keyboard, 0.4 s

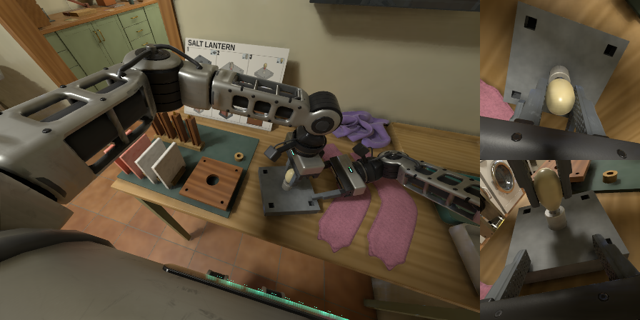R 215 426 245, -92 39 -5, -5 0 100, 80. L 145 384 243, 0 100 0, -13 0 99, 32. Base. Head 14 52. Camera 470, 0 79 62, 100 0 0

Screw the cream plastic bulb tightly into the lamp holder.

L> f1 e1 x2
